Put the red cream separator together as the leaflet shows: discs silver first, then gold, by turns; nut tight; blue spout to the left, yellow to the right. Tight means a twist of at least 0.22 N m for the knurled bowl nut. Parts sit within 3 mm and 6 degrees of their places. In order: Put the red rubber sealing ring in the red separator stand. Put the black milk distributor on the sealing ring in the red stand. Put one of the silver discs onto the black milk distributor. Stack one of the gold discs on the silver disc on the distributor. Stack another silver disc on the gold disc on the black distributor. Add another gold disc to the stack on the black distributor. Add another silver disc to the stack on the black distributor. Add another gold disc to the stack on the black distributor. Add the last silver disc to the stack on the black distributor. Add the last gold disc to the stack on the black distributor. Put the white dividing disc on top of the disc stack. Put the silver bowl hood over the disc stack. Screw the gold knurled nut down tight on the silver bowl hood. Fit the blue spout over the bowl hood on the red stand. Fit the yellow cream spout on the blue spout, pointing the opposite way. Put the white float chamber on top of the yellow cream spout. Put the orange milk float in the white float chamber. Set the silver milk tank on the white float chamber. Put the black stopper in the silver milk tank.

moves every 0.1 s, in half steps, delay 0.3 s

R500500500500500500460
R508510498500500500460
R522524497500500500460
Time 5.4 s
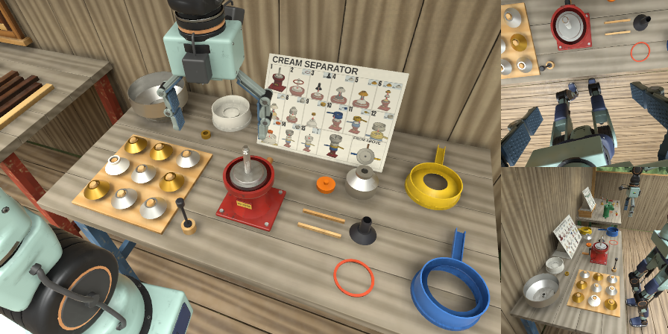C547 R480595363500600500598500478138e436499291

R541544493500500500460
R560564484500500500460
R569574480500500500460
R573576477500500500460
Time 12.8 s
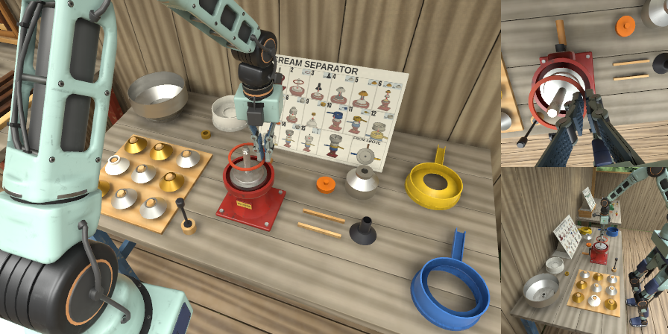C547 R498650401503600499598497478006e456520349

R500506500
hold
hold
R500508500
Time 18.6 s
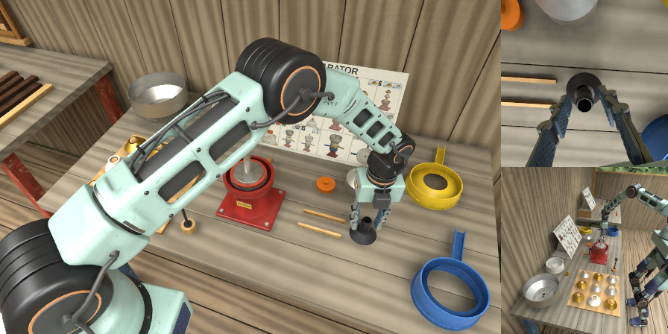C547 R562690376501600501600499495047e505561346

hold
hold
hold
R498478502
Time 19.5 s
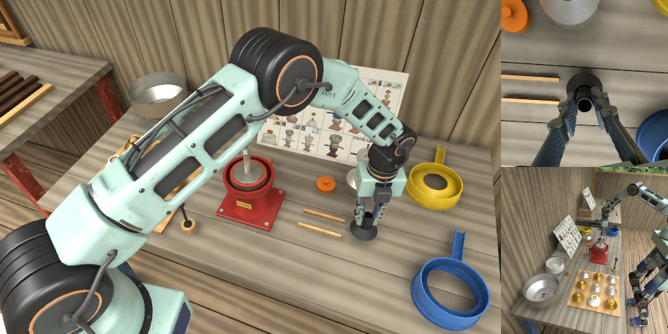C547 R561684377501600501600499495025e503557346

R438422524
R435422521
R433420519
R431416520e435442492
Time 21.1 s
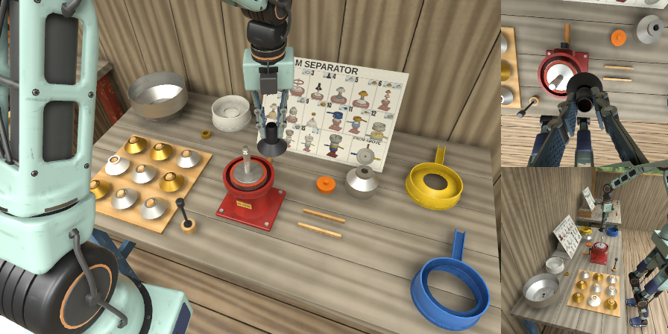C547 R500626400501600501600499495025e456512337

R477506507500500502500
hold
hold
hold
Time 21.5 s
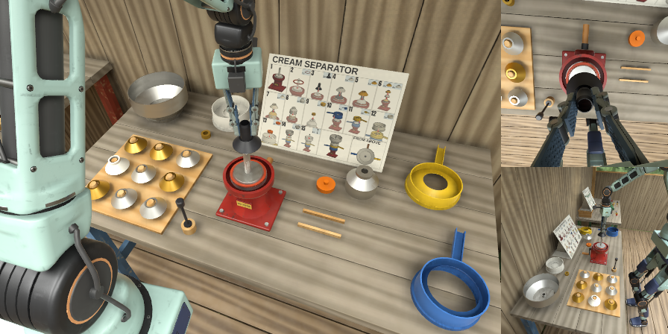C547 R487629405501600500600499495025e451512339

R499508496
R499518494
R499522494
R500522498
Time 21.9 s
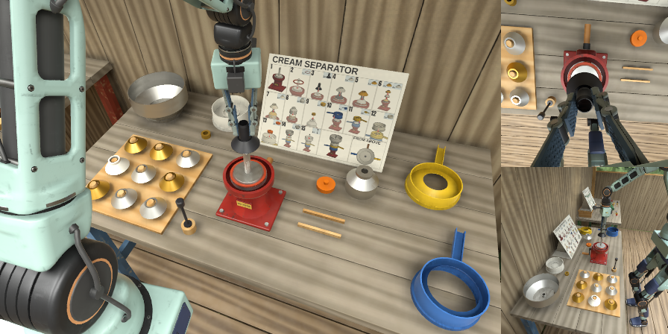C547 R486629405500600501600500495025e451512339

R500530500
R502540500
R500546500
R498544498
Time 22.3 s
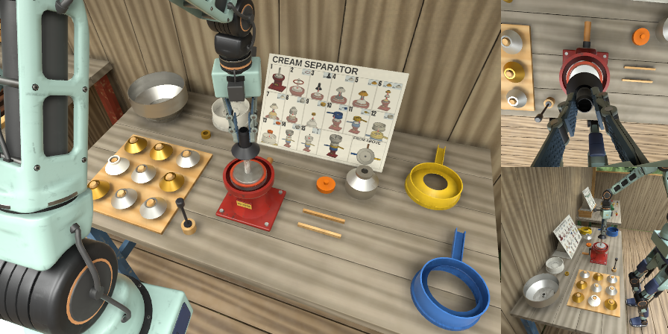C547 R486634404500600501600500495025e452513340

R498546500
R500546500
R500540500
R500530500
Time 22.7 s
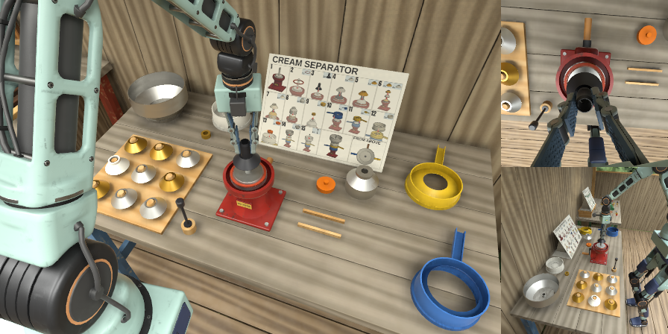C547 R486644404500600501600500496025e453516345

R500520500
R500514500
R500506500
hold
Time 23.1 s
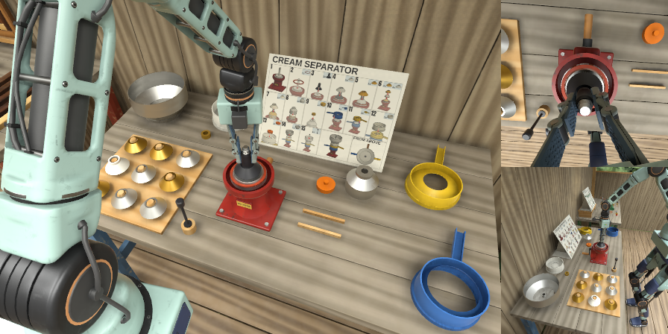C547 R486652404500600500600500495025e455520349

R500500500
hold
R500500500500500500515
hold
hold
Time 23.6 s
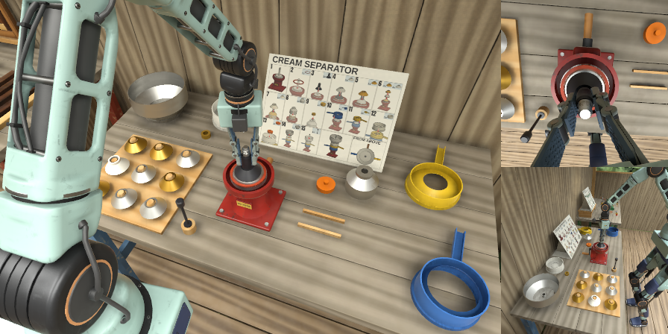C547 R486654404500600501600500495025e456521350

hold
R500498500
R500482500
R500460500
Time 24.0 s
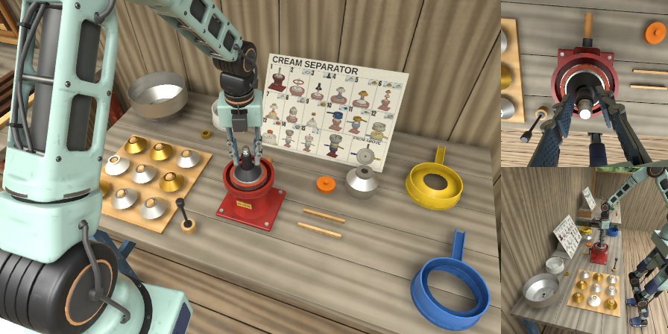C547 R486654404500600501600500495040e456521350

R498432500
R497416503
R492428510500498500500
R484456518500496500500
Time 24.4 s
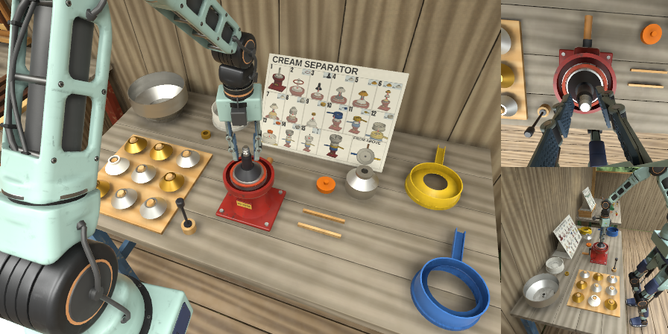C547 R486647404500600501600500495040e455519348

R464496533498492500500
R447524547498490500540
R438546553500488500540
R437554555500488500540
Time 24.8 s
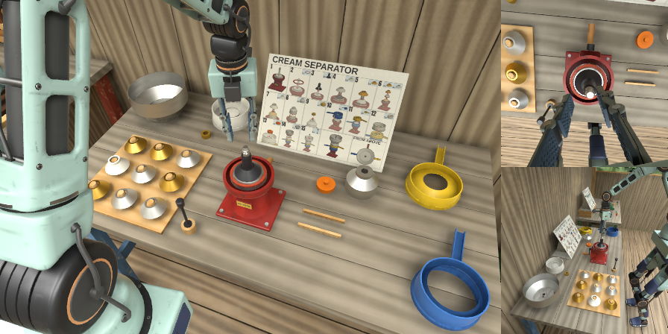C547 R483634407501600501600499498040e451513342

R438558553500488500540
R438560553502488500531
R440562550502488500500
R437564549500488500500e472552549
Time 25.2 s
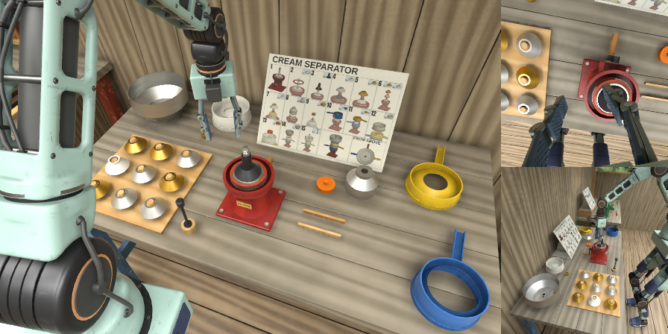C547 R470644419500600500600500507070e448520351

R436562551500488502500e470554548
R436560551502488502500e473554545
R440560552502488500500
R444560553502488500500
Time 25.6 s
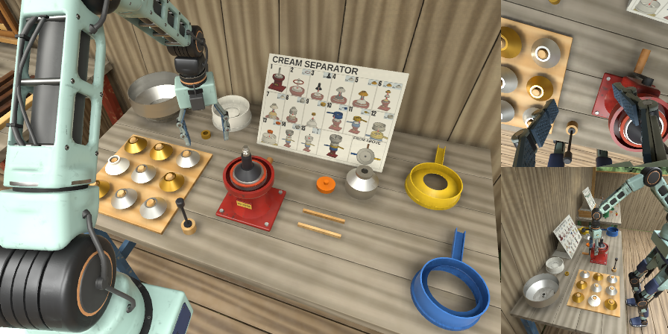C547 R456658430500600499599500516094e443531363

R440558554502490502500
R442554552502490502500
R457540538502492500500
R472528523502494500500
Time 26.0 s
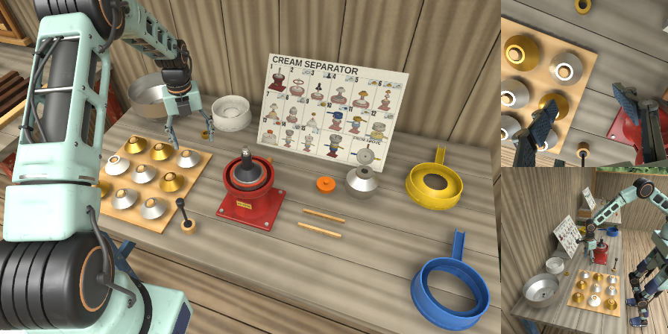C547 R443672442500600499597500525094e437545373

R488512509
hold
hold
hold
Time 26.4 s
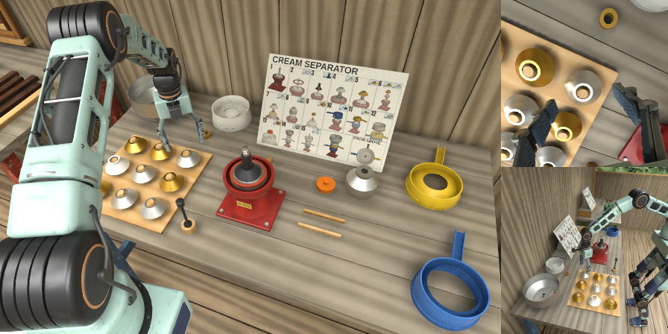C547 R434680449500600500595500530094e433557379

hold
R502520498
R501538494
R501552494
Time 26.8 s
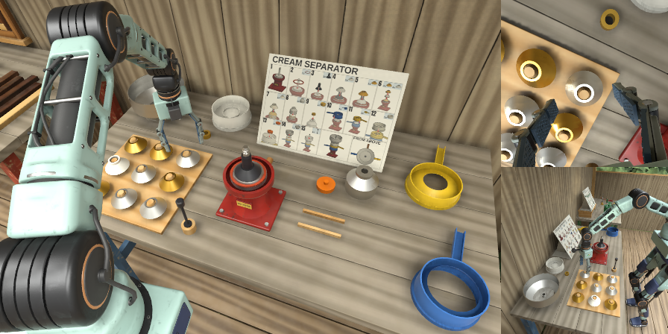C547 R434680449500600500595500530094e433557379

R501552494
R501544496
R500530498
R498516500
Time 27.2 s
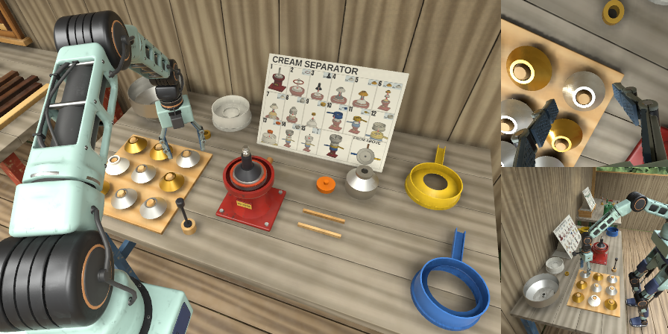C547 R434688448500600500595500530094e433561380

R498510500
R500504500
hold
hold
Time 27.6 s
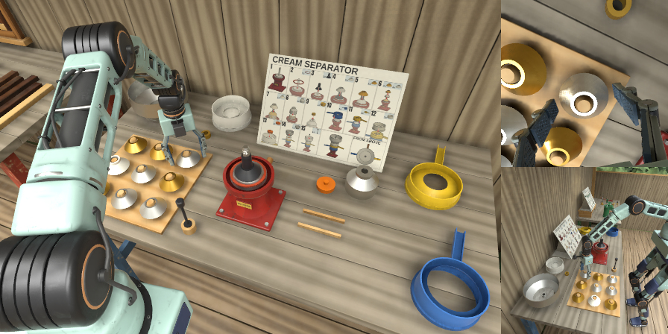C547 R434694448500600500595500530094e433566381

R500500500500500500478
hold
hold
hold
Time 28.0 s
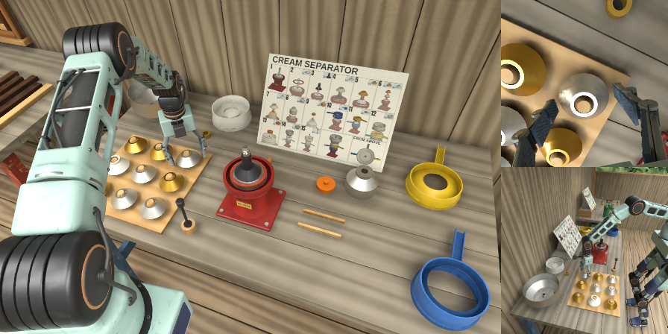C547 R434695448500600500595500530094e433566381

hold
hold
R500500500500500500492
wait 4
R500480500
R502458500
R506434492
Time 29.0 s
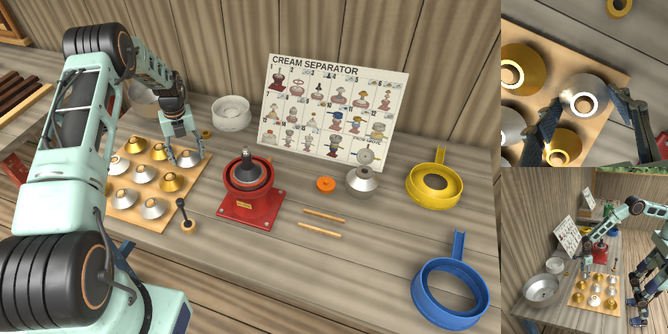C547 R434695448500600500595500530078e433566381

R517420484
R535418472
R550424458
R555432453
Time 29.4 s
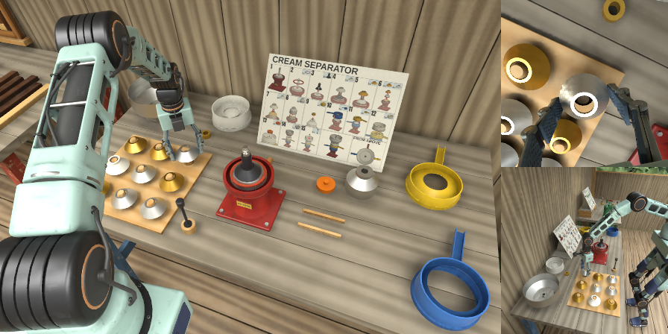C547 R435686447500600501595500530078e433559379

R559432452
R560432450
R560432450
R560432450
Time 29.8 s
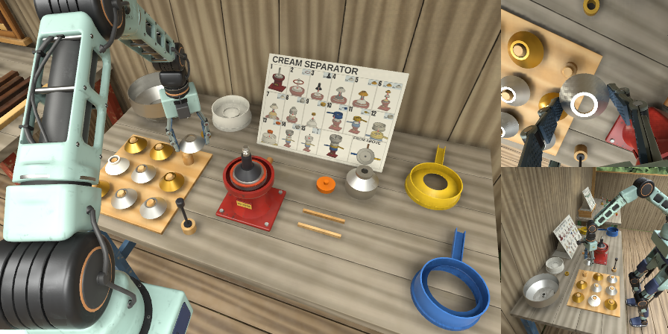C547 R444669439500600501595500530078e439542371

R558434450
R558438450
R558442450
R562448447
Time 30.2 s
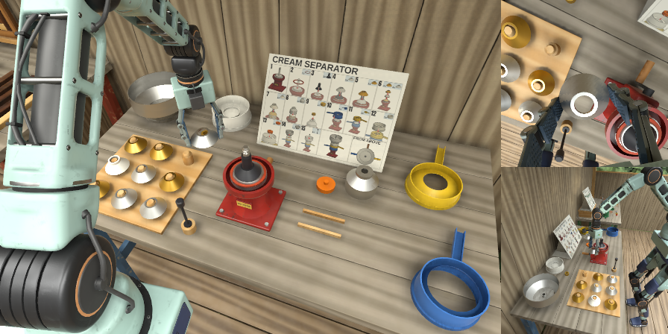C547 R457654428500600501595500530078e445528360

R567454442
R569470441
R566490448
R549518462
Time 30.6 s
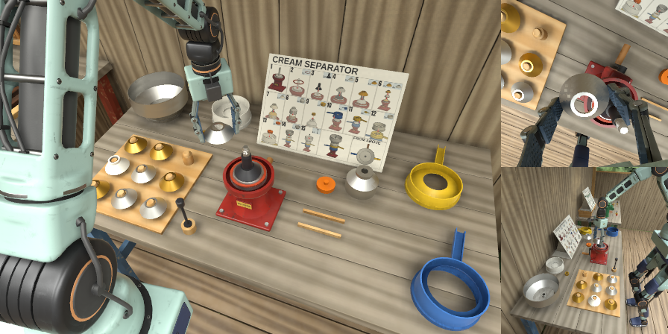C547 R471641416500600501595500530078e450518349

R528538477
R512544489
R505540497
R502522500
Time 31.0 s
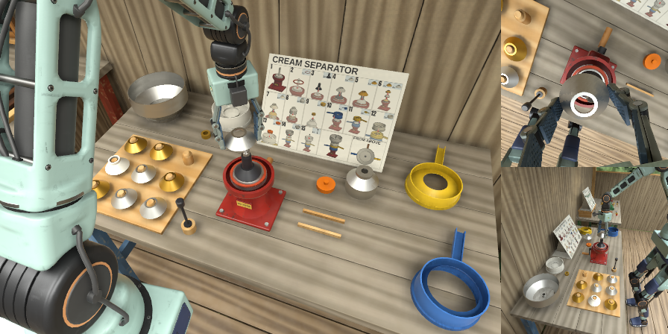C547 R484639405500600501595500530078e455514342

hold
R500498500
hold
R500502500
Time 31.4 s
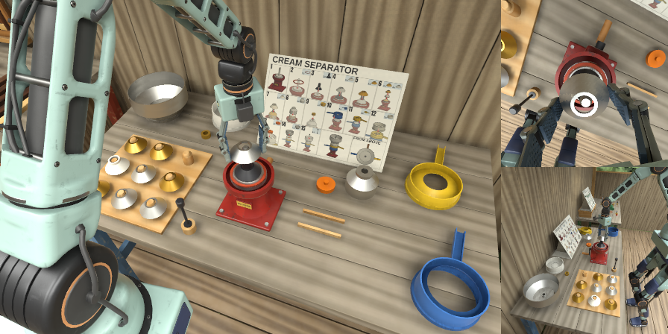C547 R486647404500600500595500530078e457517345

R502516502
R502530502
R502534502
R500530500
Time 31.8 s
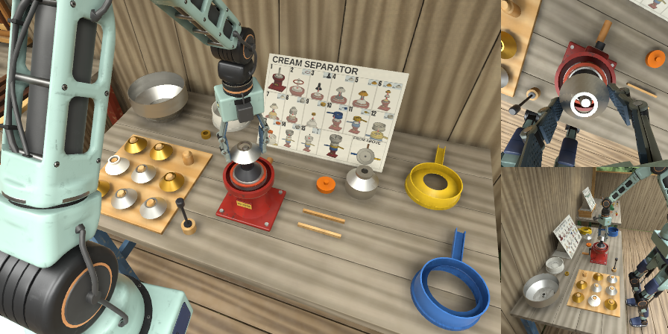C547 R486647404500600500595500530078e457517345

R500526500
R500526500
R500526500
R500526498e501514514
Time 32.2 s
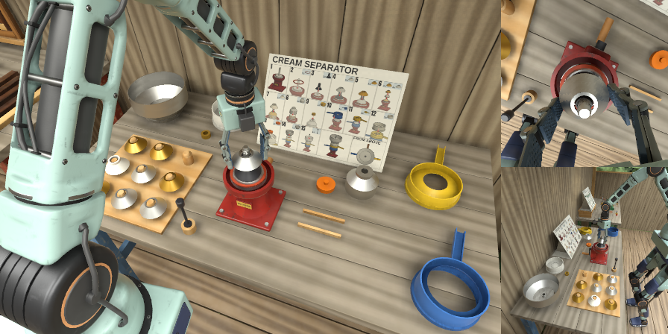C547 R486654404500600500595500530078e459520349

R500524498e501512512
R500522498e503512512
R500518500e504510509
R500514500e504508507
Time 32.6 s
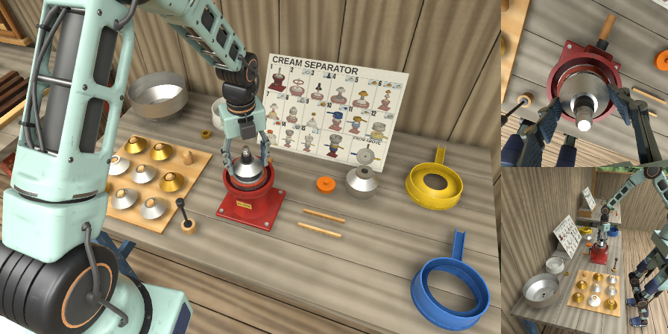C547 R486660404500600500595500530078e460523352

R500508500e501504504
Re500502502
hold
hold
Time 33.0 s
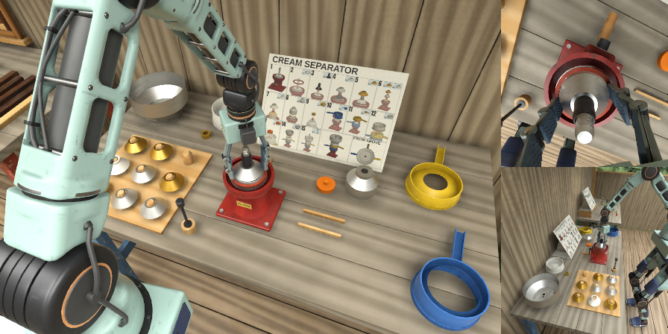C547 R486663404500600500595500530079e461525354

R500502500500500500514
R500502500500500500513
hold
hold
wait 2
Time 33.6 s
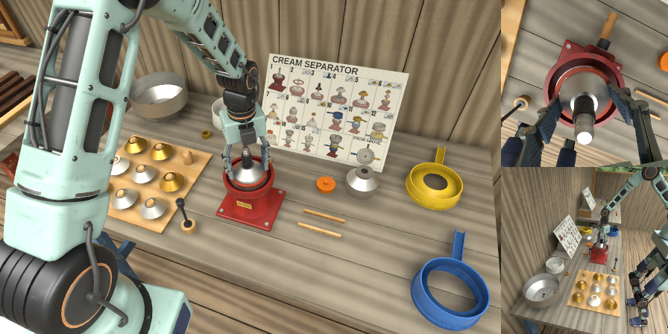C547 R486664404500600500595500530084e461526354

R500488500
R500470500
R498444500
R493418504
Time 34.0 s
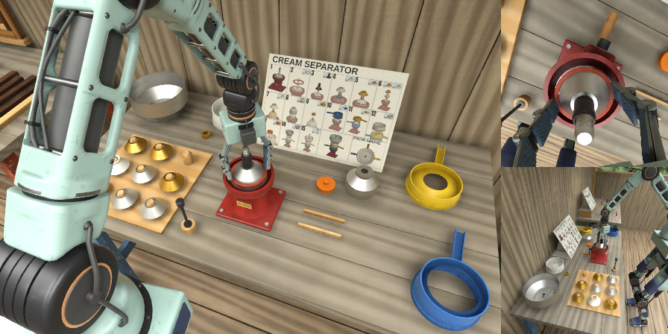C547 R486663404500600500595500530092e461526354

R479406509
R460410515
R437440520
R415482525
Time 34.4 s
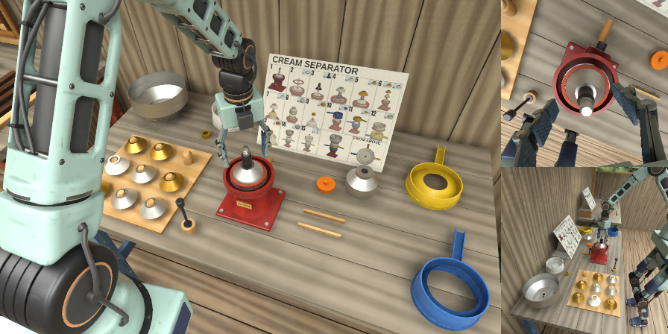C547 R486652404500600501595500530092e458520348

R410522526498500500505
R415550525
R419566524
R422572526500500502497
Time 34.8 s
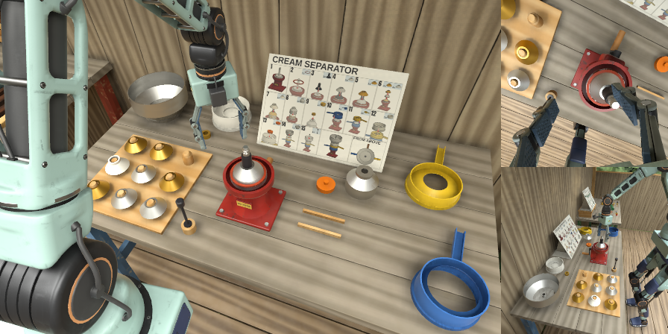C547 R470640409500600501595499530092e450514343

R424572525
R425570523
R427568523502498500507
R427568523
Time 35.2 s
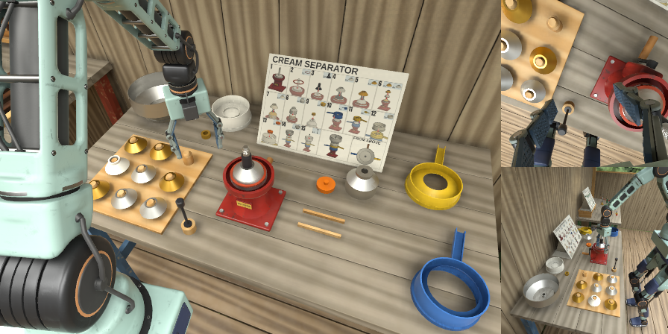C547 R452654414500600500596500529097e443520352

R429566522
R433564523
R443556519
R456542512
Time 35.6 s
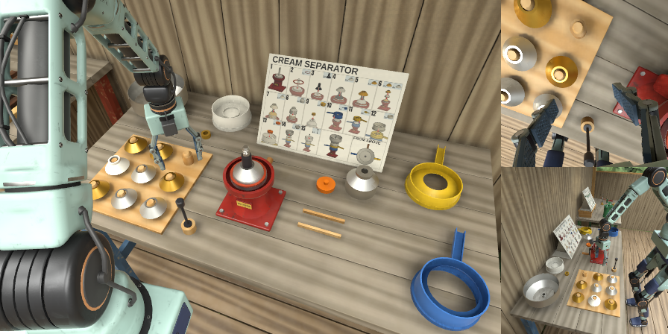C547 R436669419500600500595500530094e435530363

R473522506
R488508503
hold
hold
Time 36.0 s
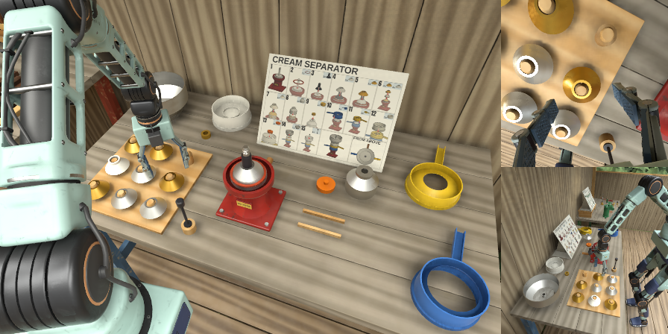C547 R425680423500600500595500530094e428540370

hold
R500518502500502502500
R498538502
R498552500
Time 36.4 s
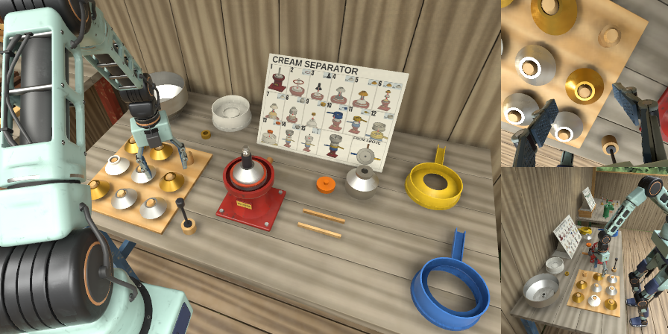C547 R424681423500600500595500530094e427541370

R498554500
R500544500
R500528500500500500500
R500514502
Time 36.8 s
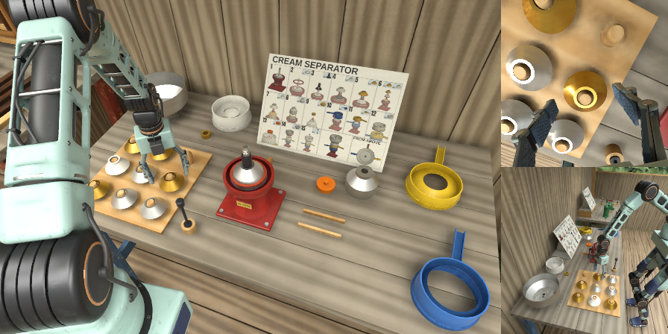C547 R424690423499600500596501530094e427546373

hold
R500502500
R500500500500500500478
R500500500
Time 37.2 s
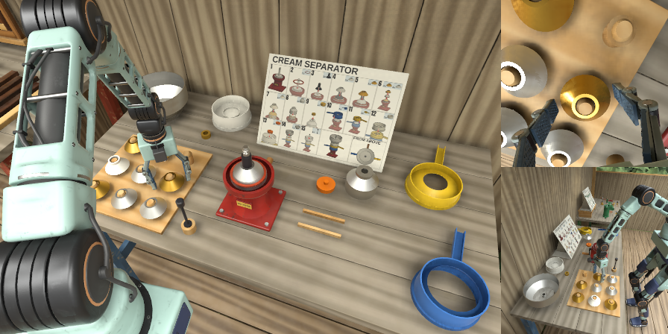C547 R424695424499600500596500530094e427551376

R500500500
hold
hold
hold
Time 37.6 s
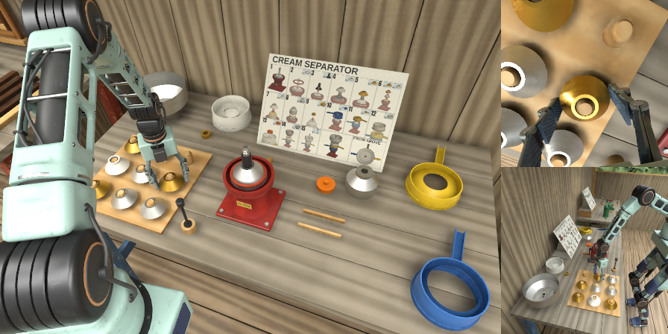C547 R424695424499600500596500530079e427551376

R502480498500500500492
R503456497e496466482
R516428498
R530414495
R553412490
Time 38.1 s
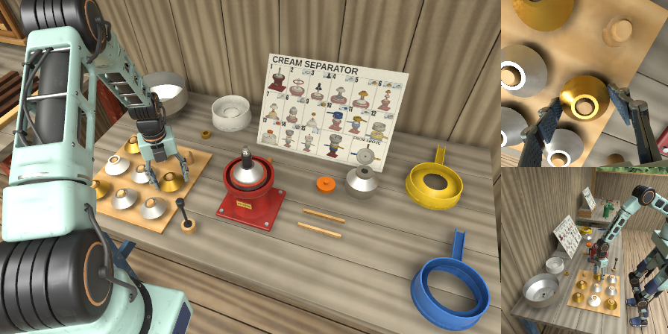C547 R424694423500600500596500530078e427550375

R572422484
R577428479
R574428475
R575426471
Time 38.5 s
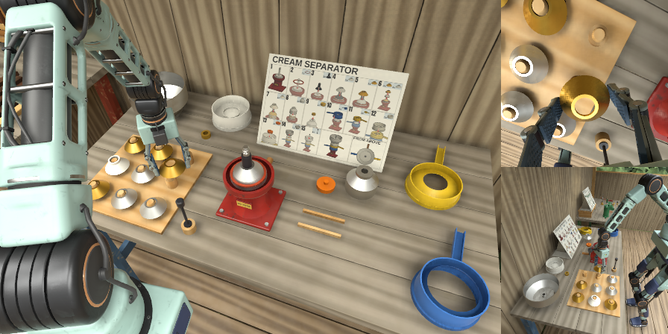C547 R431676422500600501596500529078e431537368

R578426472
R581430476
R581430478
R583434475
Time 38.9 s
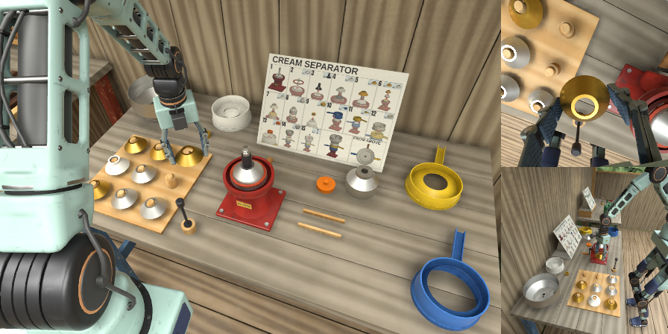C547 R448660417499600501596500530078e441525357

R586436472
R590456470
R590480472
R573510477
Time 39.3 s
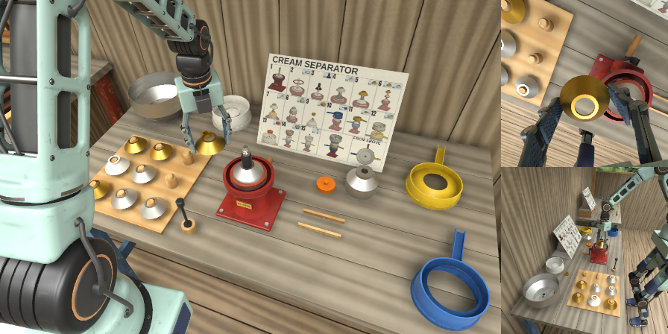C547 R465644411499600501596500530078e448517347

R546532486
R521544495
R506542499
R498526498
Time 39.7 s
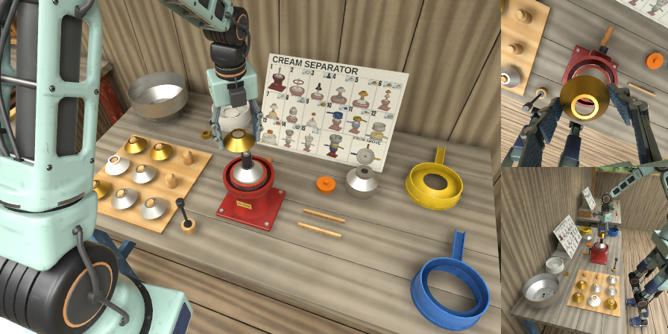C547 R484639405499600500596501530078e455515342

R498508500
hold
hold
R498514498
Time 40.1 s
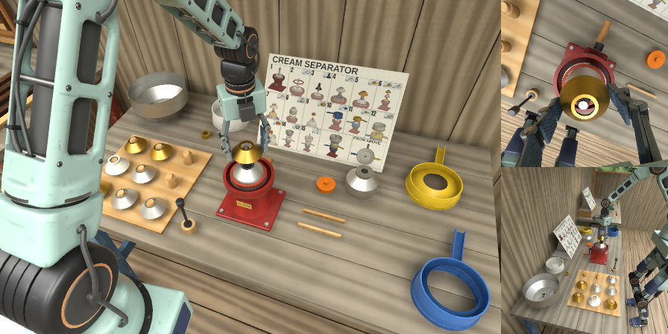C547 R487647404499600500596501530078e458518346

R494528499
R496532501
R498526500
R500524500
